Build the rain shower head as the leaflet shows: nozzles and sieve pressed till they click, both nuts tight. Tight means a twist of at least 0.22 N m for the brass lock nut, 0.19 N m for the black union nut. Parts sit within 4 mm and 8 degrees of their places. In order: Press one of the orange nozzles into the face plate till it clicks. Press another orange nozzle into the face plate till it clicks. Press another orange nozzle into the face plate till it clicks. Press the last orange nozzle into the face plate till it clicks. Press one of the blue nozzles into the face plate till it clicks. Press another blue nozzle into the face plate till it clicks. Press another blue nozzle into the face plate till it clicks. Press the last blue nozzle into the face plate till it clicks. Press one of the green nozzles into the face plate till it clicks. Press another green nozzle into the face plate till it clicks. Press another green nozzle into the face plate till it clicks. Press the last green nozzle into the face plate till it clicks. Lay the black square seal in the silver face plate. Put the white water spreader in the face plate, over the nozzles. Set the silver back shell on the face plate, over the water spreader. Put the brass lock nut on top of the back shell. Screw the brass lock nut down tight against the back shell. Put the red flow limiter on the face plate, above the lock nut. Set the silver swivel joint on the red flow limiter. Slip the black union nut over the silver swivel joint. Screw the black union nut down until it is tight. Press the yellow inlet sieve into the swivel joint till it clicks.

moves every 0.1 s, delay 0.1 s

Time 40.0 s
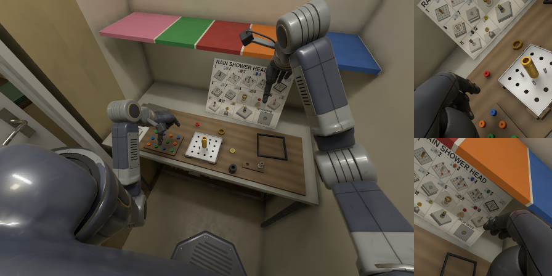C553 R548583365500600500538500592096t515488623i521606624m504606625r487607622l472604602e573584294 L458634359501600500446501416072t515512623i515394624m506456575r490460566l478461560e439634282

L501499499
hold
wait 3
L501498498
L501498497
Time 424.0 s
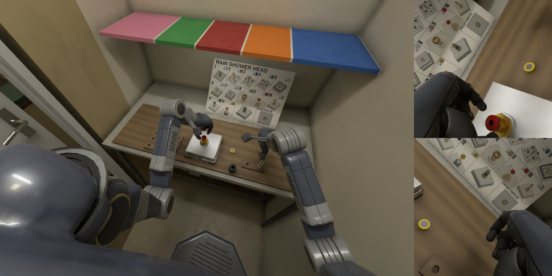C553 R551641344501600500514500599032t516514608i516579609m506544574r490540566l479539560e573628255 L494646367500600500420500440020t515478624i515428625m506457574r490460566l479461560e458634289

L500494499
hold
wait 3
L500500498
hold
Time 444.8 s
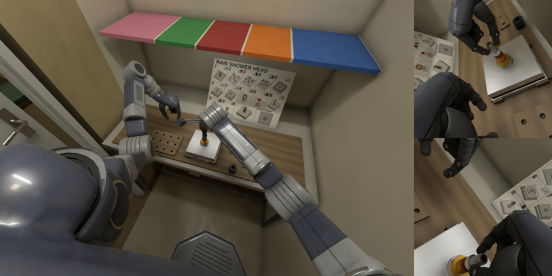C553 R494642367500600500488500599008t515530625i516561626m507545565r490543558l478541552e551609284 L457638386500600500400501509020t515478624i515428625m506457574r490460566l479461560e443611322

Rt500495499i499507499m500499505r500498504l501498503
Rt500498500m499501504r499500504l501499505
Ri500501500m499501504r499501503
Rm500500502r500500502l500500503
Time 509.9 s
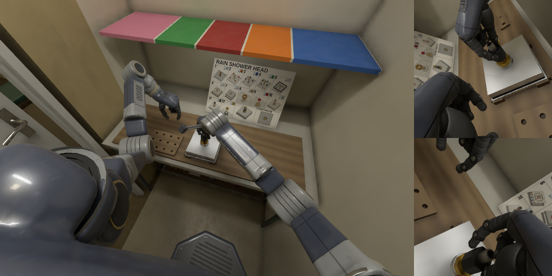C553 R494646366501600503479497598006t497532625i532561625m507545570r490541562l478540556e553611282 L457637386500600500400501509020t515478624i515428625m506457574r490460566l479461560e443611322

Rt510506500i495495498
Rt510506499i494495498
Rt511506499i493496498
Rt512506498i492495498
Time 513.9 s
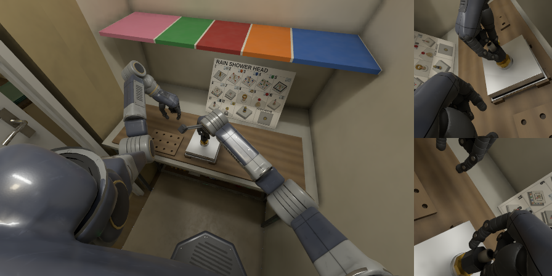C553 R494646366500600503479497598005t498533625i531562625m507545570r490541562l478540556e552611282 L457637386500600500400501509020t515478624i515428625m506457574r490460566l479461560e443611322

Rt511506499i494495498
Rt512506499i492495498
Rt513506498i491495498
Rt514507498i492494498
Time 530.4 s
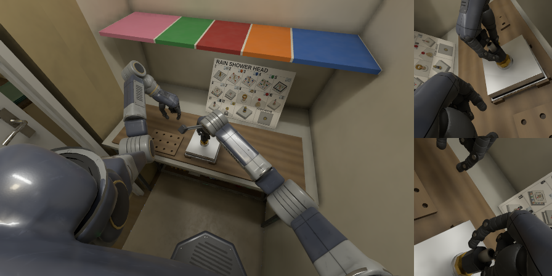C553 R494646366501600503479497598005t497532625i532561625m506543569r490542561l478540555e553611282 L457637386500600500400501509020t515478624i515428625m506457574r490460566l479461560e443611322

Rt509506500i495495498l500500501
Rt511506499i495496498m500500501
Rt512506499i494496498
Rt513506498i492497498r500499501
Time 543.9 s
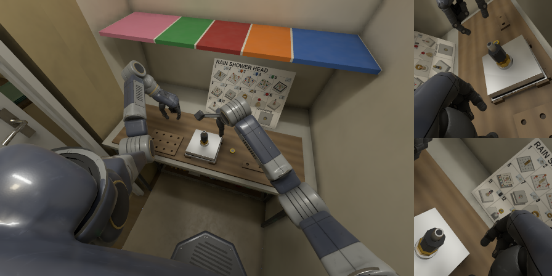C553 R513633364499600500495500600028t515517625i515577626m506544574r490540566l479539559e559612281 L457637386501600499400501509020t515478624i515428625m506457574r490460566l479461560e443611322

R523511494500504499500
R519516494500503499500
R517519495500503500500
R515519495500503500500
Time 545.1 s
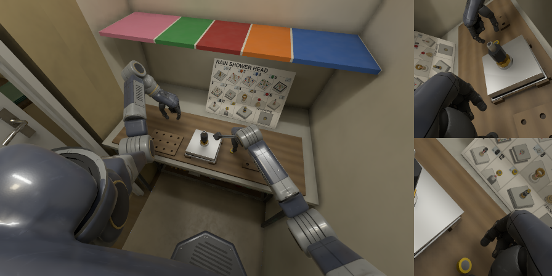C553 R529660361500600500505500600028t515517625i515577626m506544574r490540566l479539559e565623267 L457637386500600500400501509020t515478624i515428625m506457574r490460566l479461560e443611322

R500505498
hold
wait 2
R501500499t501504499i501496499
R501503499t501510498i501490498m500500499r500500498l500500499
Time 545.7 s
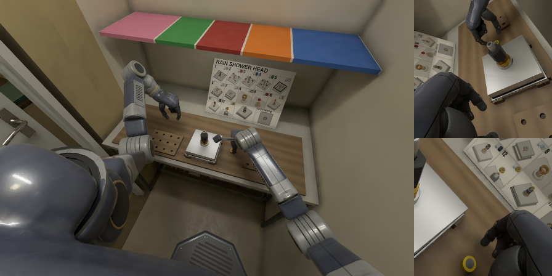C553 R529662361500600500505500600028t515517625i515577626m506544574r490540566l479539559e565624266 L457637386500600500400501509020t515478624i515428625m506457574r490460566l479461560e443611322

R501505498t500504499i500496499m500500501r500501500l501500500
R501505498t500508499i500493499m500500499r500500498l500500499
R501505498t500497501i500503501m500500501r500500501l500500501
R501505498t500497501i500503501
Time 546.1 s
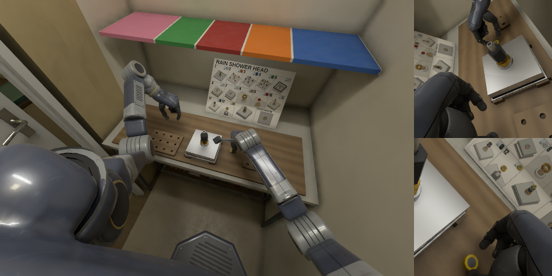C553 R529664361500600500505500600018t515524623i515570624m506544574r490540565l479539559e565624265 L457637386500600500400501509020t515478624i515428625m506457574r490460566l479461560e443611322

R501505499
R501505499
R501505498
R500505498
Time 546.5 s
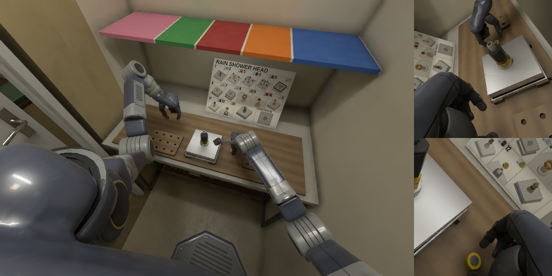C553 R529666361500600500505500600022t515521624i515573625m506544574r490540566l479539560e565625265 L457637386500600500400501509020t515478624i515428625m506457574r490460566l479461560e443611322

R500504499
R500503499
hold
hold
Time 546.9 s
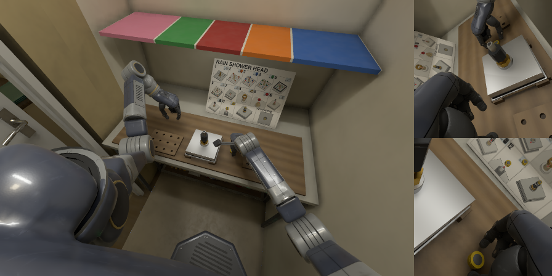C553 R529669361500600500505500600022t515521624i515573625m506544574r490540566l479539560e564625264 L457637386500600500400501509020t515478624i515428625m506457574r490460566l479461560e443611322

hold
R500500499
hold
R499500499
R499501499
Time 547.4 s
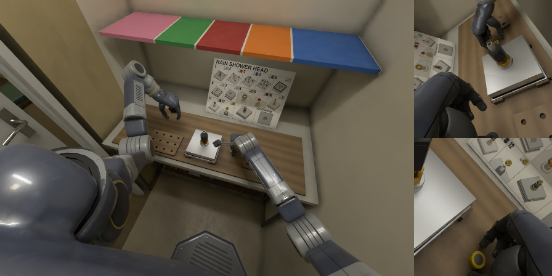C553 R529669361500600500505500600022t515521624i515573625m506544574r490540566l479539560e564625264 L457637386500600500400501509020t515478624i515428625m506457574r490460566l479461560e443611322

R500501498
R501501498
hold
hold
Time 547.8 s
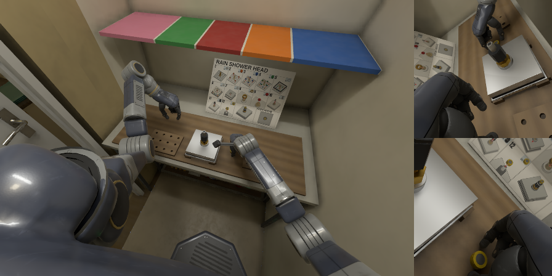C553 R529670361500600500505500600022t515521624i515573625m506544574r490540566l479539560e564625264 L457637386500600500400501509020t515478624i515428625m506457574r490460566l479461560e443611322

R500500499
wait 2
Rt500506500i500496500
hold
R501500498i500495500
Rt500505500i500495500
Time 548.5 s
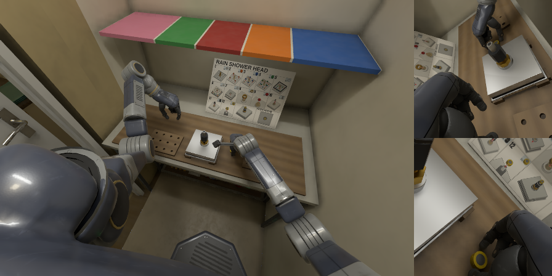C553 R529670361500600500505500600017t515525625i515571625m506544574r490540566l479539560e564625264 L457637386500600500400501509020t515478624i515428625m506457574r490460566l479461560e443611322

Rt500505500i500495500
Ri500494500
Rt500504500i500494500
Rt500504500i500493500
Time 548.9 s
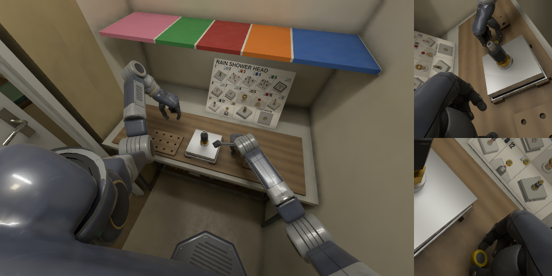C553 R529670361500600500505500600011t515530625i515568626m506544574r490540566l479539560e564625264 L457637386500600500400501509020t515478624i515428625m506457574r490460566l479461560e443611322

Rt500501500i500495499
Rt500506498i501490497m500500499r500500499l500500499
Rt501511496i502486495m500500497r500500497l500500497
Rt501514495i502485495l501500497
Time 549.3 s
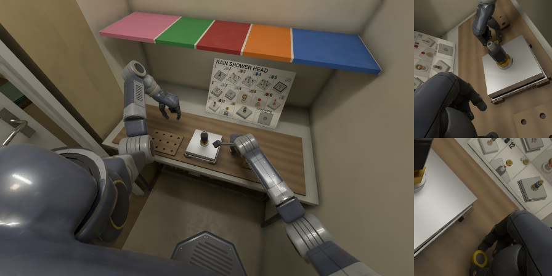C553 R529670361500600500505500600009t515531625i515565626m506544574r490540565l479539559e564625264 L457637386500600500400501509020t515478624i515428625m506457574r490460566l479461560e443611322

Ri502487496m500500497r500500497
R500499499m500500497r500500497l501501498
R500498499m500500497l500500498
R500495499m500500497r500500497l500500498
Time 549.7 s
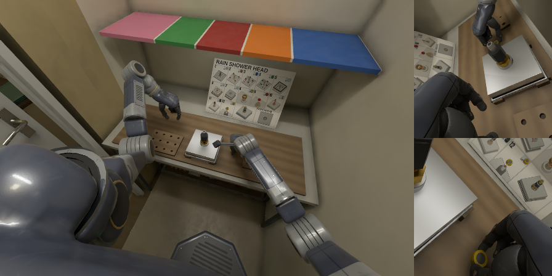C553 R529670361500600500505500600008t515531624i515564625m506544570r490540562l479540556e564625264 L457637386500600500400501509020t515478624i515428625m506457574r490460566l479461560e443611322

R500492499m500500497r500500497l500500498
R500490499
R500489498t501513497m500500497r500501498l500501498e504497504
R500487498
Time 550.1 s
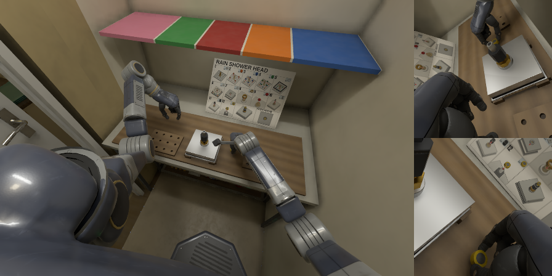C553 R529667361500600500505500600008t515531624i515564625m507544567r490540559l479540554e564625264 L457637386500600500400501509020t515478624i515428625m506457574r490460566l479461560e443611322

R501486498m500500497r500501498l500501498
R501488498
hold
Rt501514496m500501499r499501499l500501499
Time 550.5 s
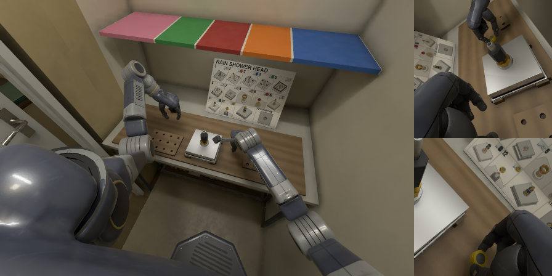C553 R529661360500600500505500600008t515531624i515564625m507544563r491541557l478541551e565624265 L457637386500600500400501509020t515478624i515428625m506457574r490460566l479461560e443611322

hold
hold
hold
R500495499
R499490499
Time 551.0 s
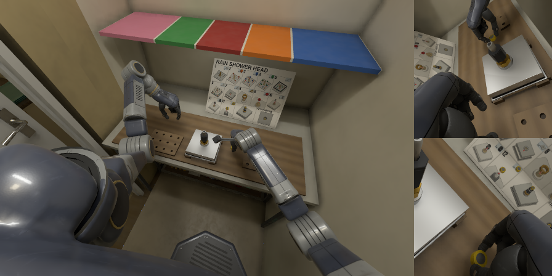C553 R529661360500600500505500600009t515531624i515564625m507545563r490542556l478542551e566624265 L457637386500600500400501509020t515478624i515428625m506457574r490460566l479461560e443611322

R497483499
R495478499
R495474500
R494473500
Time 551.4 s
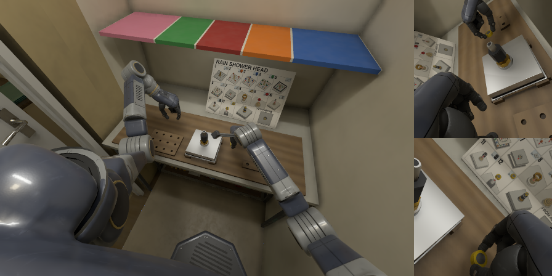C553 R527654361500600500505500600009t515531624i515564625m507545563r490542556l478542551e565623267 L457637386500600500400501509020t515478624i515428625m506457574r490460566l479461560e443611322

R494473500
R494474499500500499500
R490476500
R486479501
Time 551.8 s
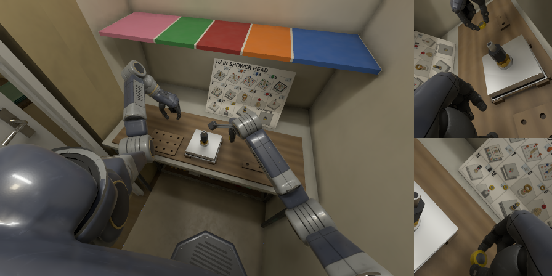C553 R524642361500600500505500600009t515531624i515564625m507545563r490542556l478542551e565619272 L457637386500600499400501509020t515478624i515428625m506457574r490460566l479461560e443611322

R482483502
R478487502
R476489502
R477490503
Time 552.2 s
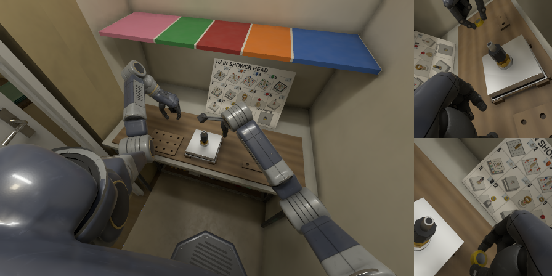C553 R515635362501600500505500600009t515531624i515564625m507545563r490542556l478542551e561615278 L457637386500600500400501509020t515478624i515428625m506457574r490460566l479461560e443611322

R477492504
R476496504e488488511
R475498504
R476499504
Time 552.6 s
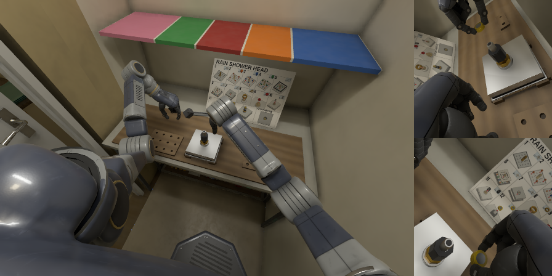C553 R504633365501600500505500600009t515531624i515564625m507545563r490542556l478542551e555610283 L457637386500600500400500509020t515478624i515428625m506457574r490460566l479461560e443611322

R477502503
R480505502
R487506501
R495506499
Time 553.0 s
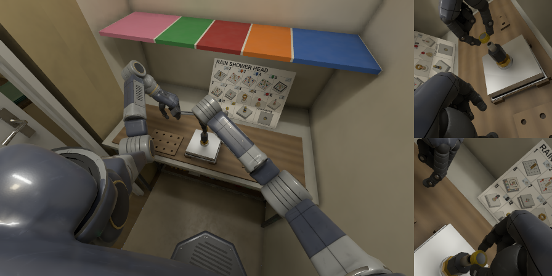C553 R495634366501600500505500600009t515531624i515564625m507545563r490542556l478542551e548606286 L457637386500600500400501509020t515478624i515428625m506457574r490460566l479461560e443611322

R500504499
hold
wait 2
R501500498
hold
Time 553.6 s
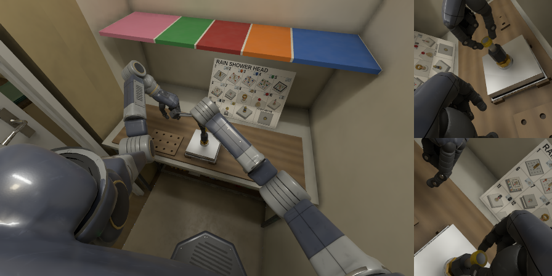C553 R494636367501600500505500600009t515531624i515564625m507545563r490542556l478542551e547606286 L457637386500600500400501509020t515478624i515428625m506457574r490460566l479461560e443611322

R501500498
R501501497
hold
hold
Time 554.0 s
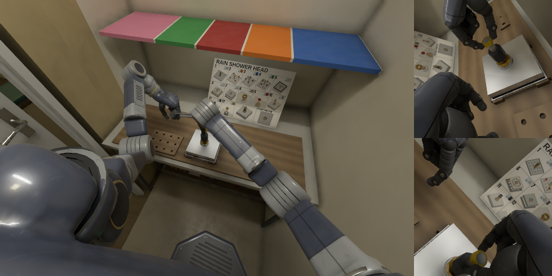C553 R494637366501600500505500600009t515531624i515564625m507545563r490542556l478542551e547607285 L457637386500600499400501509020t515478624i515428625m506457574r490460566l479461560e443611322

hold
Rt502514496i502488497r500501500
R501500499
R501501499
hold
